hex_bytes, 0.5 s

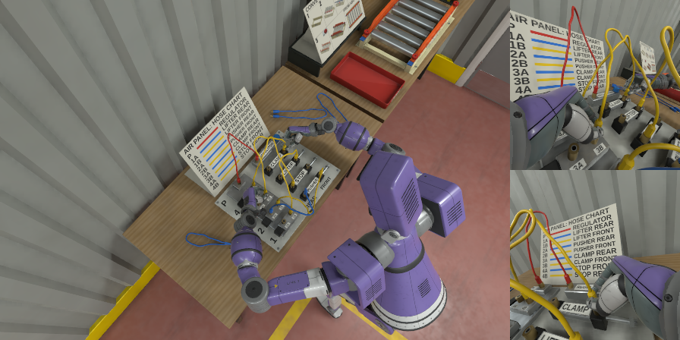R 106 1462 812, -55 63 -55, -77 -13 62, 2, tips 17 35 123, 17 58 125, 7 45 62, -10 43 56. L 8 1462 583, 61 67 41, 49 9 -87, 1, tips 17 -36 124, 16 -60 126, 7 -46 63, -10 -44 56. Base. Camera 2370, -2 90 43, 100 2 0

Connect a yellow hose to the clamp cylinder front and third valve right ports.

82F8067D9800800800F4E7F069388F7C49798AA80080080080080080082A7FE7D7800800800F617FA98A8A37B366A8BB800800800800800800800800800
